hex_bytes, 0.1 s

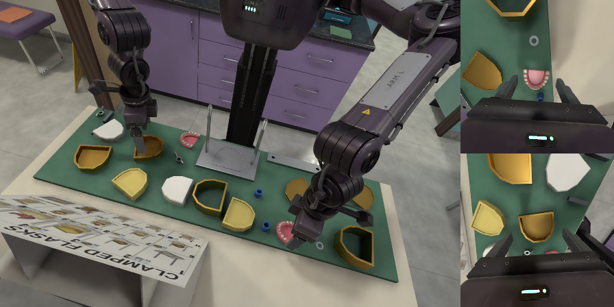R -181 519 467, 0 100 0, -10 0 100, 105. L 229 545 222, 0 100 1, -45 1 -89, 80. Base. Camera 1466, 10 77 63, 99 -12 0

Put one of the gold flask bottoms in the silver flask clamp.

80180285B7F47FC7EB0BA80080080080080080045D800800800
